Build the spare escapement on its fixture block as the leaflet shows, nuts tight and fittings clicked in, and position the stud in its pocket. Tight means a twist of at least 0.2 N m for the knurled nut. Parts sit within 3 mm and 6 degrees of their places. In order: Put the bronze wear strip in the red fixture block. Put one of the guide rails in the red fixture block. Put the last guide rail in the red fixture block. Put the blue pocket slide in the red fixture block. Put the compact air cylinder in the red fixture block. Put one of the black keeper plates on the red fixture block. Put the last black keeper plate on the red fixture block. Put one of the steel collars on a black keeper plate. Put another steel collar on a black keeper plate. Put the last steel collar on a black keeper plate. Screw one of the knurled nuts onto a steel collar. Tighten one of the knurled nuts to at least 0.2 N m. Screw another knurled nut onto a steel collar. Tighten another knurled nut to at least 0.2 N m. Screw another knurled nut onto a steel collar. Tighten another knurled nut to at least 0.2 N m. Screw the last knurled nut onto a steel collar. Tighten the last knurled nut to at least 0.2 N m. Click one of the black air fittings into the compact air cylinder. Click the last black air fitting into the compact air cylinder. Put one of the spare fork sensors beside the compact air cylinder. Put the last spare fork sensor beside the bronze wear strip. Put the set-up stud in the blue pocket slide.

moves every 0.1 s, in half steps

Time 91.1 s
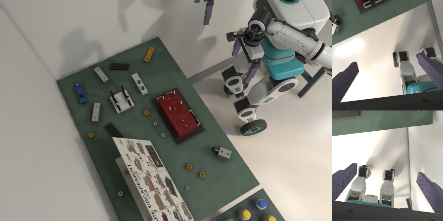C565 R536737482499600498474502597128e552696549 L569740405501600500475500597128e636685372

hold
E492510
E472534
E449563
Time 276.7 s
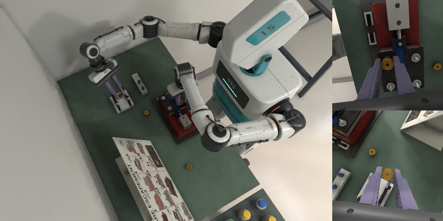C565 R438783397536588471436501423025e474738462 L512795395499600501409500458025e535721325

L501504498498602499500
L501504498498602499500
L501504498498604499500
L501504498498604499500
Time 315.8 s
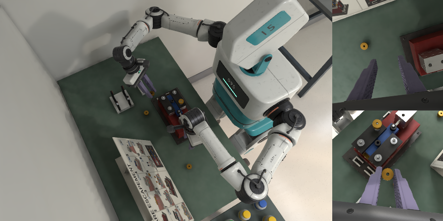C565 R475786401542589481457501410025e480744481 L517791340501600500462500593045e563729282

R530506504500492500500 L502544454500468500500
R530506504500492500500 L502548454500468500500
R531504502501494498500 L504550457500468500500
R531504502501494498500 L504550457498468499500
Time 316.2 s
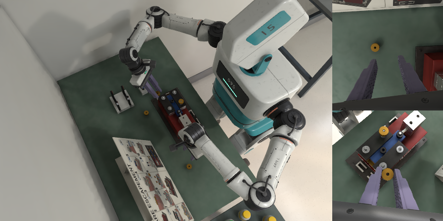C565 R482787401543588483462501408025e480744482 L518801330501600501441500581045e570735277

R527504502500494500500e503494505 L502546461499470502500
R522502503500494500500 L505540466499474502500
R516502501 L504528474500482500500
R513504500500498500500 L502520482500488500500
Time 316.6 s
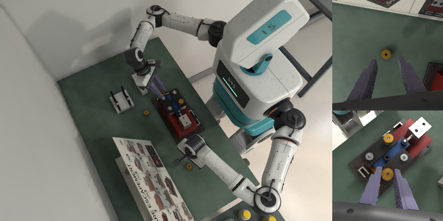C565 R487788402544589485465501406025e481744483 L519810322501600501426500567045e575739274

L499510491
R502500501
hold
hold
R500502500 L500506500500500500493
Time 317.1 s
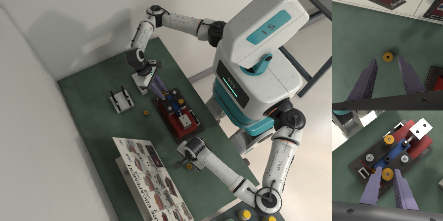C565 R488788402544589485466501406025e481744484 L519812321500600501425499566045e576739274

R500504500 L498514499
R500506500 L498524499
R500508500 L500528500
R501508498 L500530500
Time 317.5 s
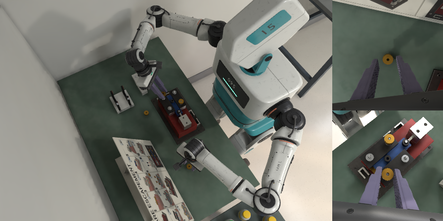C565 R488790402544589485466501406025e481744484 L519816321500600501425500566038e576741274

R501508498 L499530502
R500508500 L500526500
R499506502 L500522500
R500504500 L500518500
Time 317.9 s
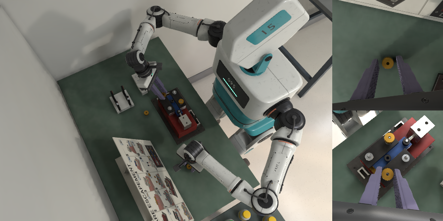C565 R488791402544589485466501406025e481745484 L519822321500600501425500566038e576744274

R500504500 L500512500
R500502500
hold
L499500502
hold
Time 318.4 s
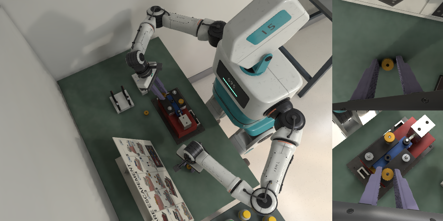C565 R488792402544589485466501406025e481745484 L519824321500600501425499566038e576745274

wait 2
R500500500 L500500500500500500462
R499502502
R499504502500498500500
R500506500 L502500501
R498506499
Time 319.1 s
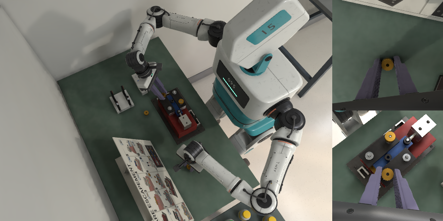C565 R488792402544589485466501406025e481746484 L519824321500600501425499566025e576745274

R500506500
R500506500
R500506500
R498504499
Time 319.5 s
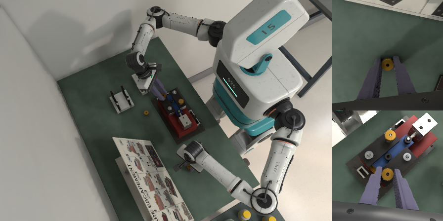C565 R488794402544589485466501406025e481746484 L519824321500600501425499566025e576745274

hold
hold
R497500501500500500514
R497500501500500500511
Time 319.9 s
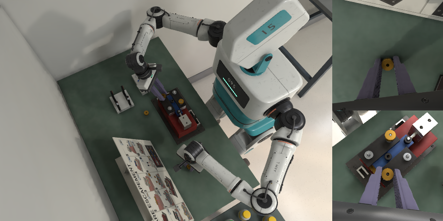C565 R488794402544588485467501406027e481746484 L519824321500600501425499566025e576745274

hold
R500500500
hold
hold
R500500500501498504500 L500480500500496500500
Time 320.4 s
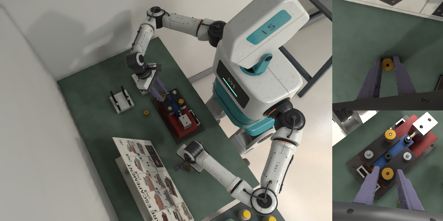C565 R487794402544589486467501406036e481746484 L519823321500600501424500565025e576745274

R500502500502494507500 L502456501500492500500e498472499
R502502501504488512500 L502432501500488500500
R501502503506486515500 L502422501500484500500
R499502502506486515500 L501436504501478498500
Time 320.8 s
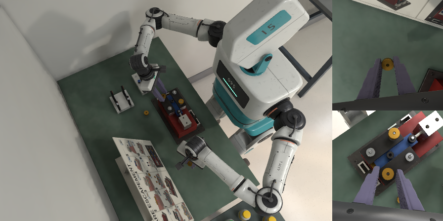C565 R487794402536593492475501403036e480745482 L520809322500600501418499557025e576738274

R500502500503484516500 L501456509501470498500
R500502500503484516500 L502468513500468500500
R500502500503486516500 L502470513500468500500
R498502499503486516500 L502470513500468500500
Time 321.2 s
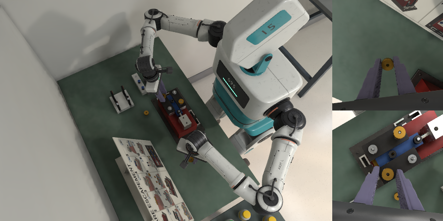C565 R487795401525597498486501401036e479744478 L520801324500600501406499535025e575735274

R497502501501486515500 L501470515500468500500
R497500501501486515500 L501470515500466500500
R499500502501486515500 L504470514501466498500
R500502500501484515500 L502470513500468500500
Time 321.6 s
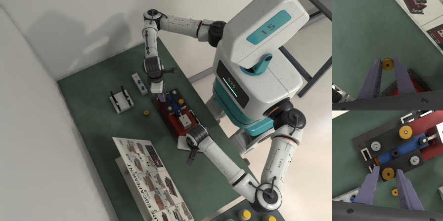C565 R487795402514599501497501400036e478743477 L521794328500600501400500510025e573731275

R498502499501484515500 L502472513500468500500
R498500499499488515500 L502474513500470500500e496478507
R500500500500490513500e498490499 L501478511500476500500
R500500500499492508500 L501482509500482500500
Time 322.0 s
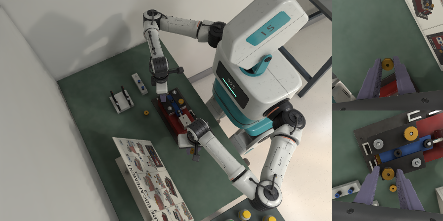C565 R487794401503600502506502400036e477742475 L522789331499600501401499489025e572727277

R500500500500494506500 L503488505500486500500
L501496503
L499498502
hold
hold
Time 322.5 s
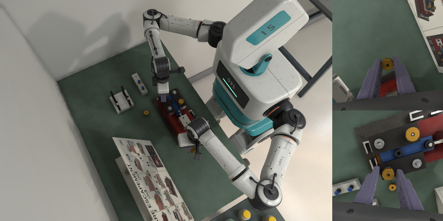C565 R487795401501600502508502400036e477742475 L522788331499600501401500484025e571726277

R501498498500484500503
R499498497500466500500
R499500497500448500500
R500500500500432500500
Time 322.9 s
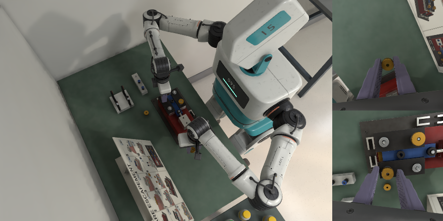C565 R487794400501600502532502405039e477742475 L522788331499600501401500484025e571726277

R500500500500418500495
R500500500500408500500
R500500500500404500500
R500500500500404500505e501498504
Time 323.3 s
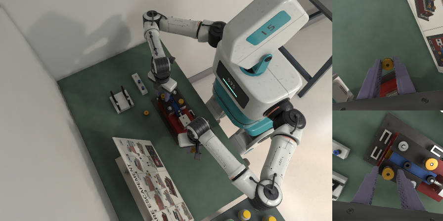C565 R488794400499600502584502446033e477743474 L522788331499600501401500484025e571726277

R502500501500416500500
R502502501500434500500
R500502500500464500500
R498498499500488500500
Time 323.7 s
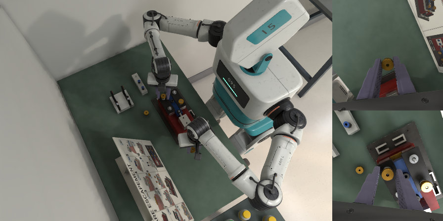C565 R490795400498600502600502492034e477743475 L522788331499600501401500484025e571725277

hold
R500500500500500500466
hold
hold
hold
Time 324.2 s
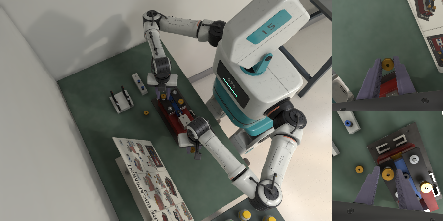C565 R490795400498600502600502493030e477743474 L522788331499600501401500484025e571725277

hold
hold
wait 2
R500502500500516500500
R501502498500534500500
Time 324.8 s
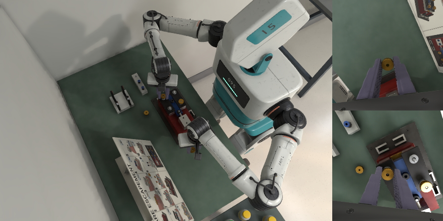C565 R490795400498600502599502488024e477743475 L522788331499600501401499484025e571725277

R500504500500552500500
R500504500500570500500
R498502499500584500500
R498502499500594500500
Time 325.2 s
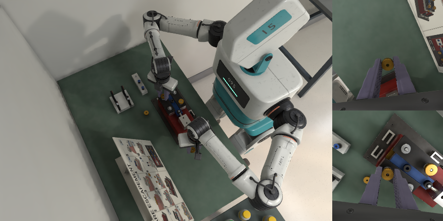C565 R489795400499600502581502442024e477743474 L522788331499600501401499484025e571725277

R501502498500600500500
R500502500500600500500e501494504
R500502500500600500500
R498504499500600500500
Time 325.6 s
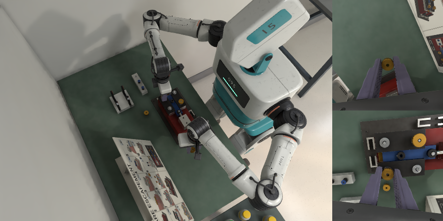C565 R487795401501600502518502402024e477742475 L522788331499600501401500484025e571725277

R500504500500598500500
R500504500500600500500
R500502500500600500500
R500502500500598500500e500494500
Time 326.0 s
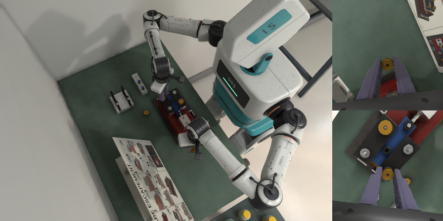C565 R486795403502600501445502416024e477743475 L522788331499600501401500484025e571725277

R500502500500598500500
R500502500500600500500
R500502500500600500500
R500502500500600500500
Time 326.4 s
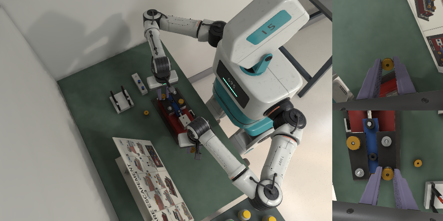C565 R487795404502600499403502477024e477742475 L522788331499600501401499484025e571725277

R501502498500598500500e500494500
R501502498500598500500
R500502500500600500500
R500502500500600500500
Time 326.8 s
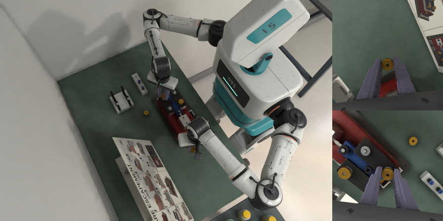C565 R489795405501600498414502550024e477741475 L522788331499600501401500484025e571725277

R500502500500600500500
R500502500500598500500e499494502
R500502500500598500500
R500502500500600500500
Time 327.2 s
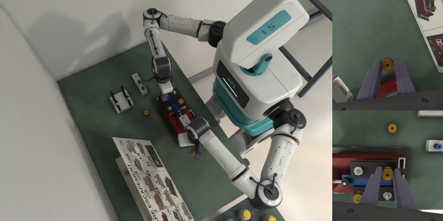C565 R491795404499600498472502596024e477741475 L522788331499600501401499484025e571726277

R500502500500600500500 L500498500
R501502498500600500500
R500502500500600500500
R500502500500596500500
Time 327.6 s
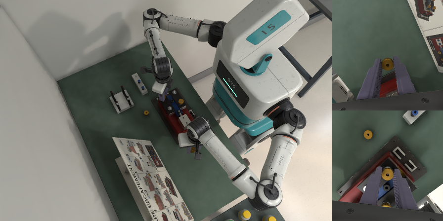C565 R492795402498600499546502589024e477741475 L522788331499600501401499484025e571725277

R498502499500584500500e501494504
R498502499500566500500
R500502500500538500500
hold
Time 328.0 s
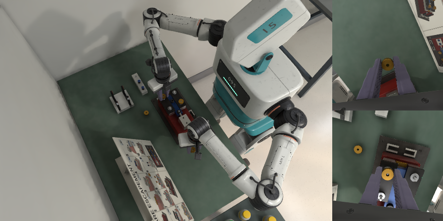C565 R491795401498600500583502556024e477740475 L522788331499600501401500484025e571725277

hold
R500502500500500500500
hold
R498502499500500500514
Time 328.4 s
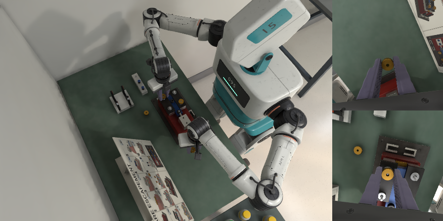C565 R491795401498600500583502555024e477740475 L522788331499600501401500484025e571725277

R500502500500498500510
hold
hold
hold
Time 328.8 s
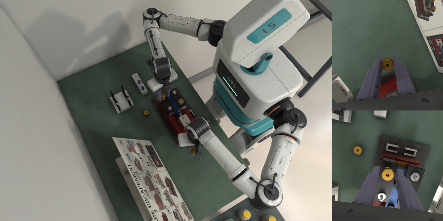C565 R491795401498600500583502556034e477740475 L522788331499600501401500484025e571725277

hold
R500500500500498500500
R498500499500484500500
R498500499500468500500
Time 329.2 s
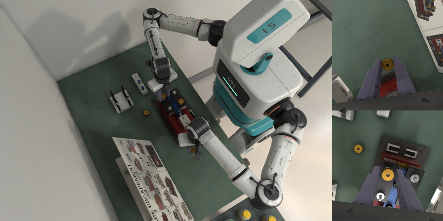C565 R491795401498600500578502563034e477740475 L522788331499600501401500484025e571725277

R500500500500448500500
R502498501500432500500
R500498500500416500500
R500500500500406500500
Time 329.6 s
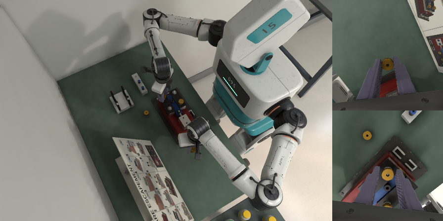C565 R491795403498600499532502595034e477741475 L522788331499600501401500484025e571725277

R500500500500402500500
R500500500500402500500e500496500
R500502500500400500500
R500500500500400500500
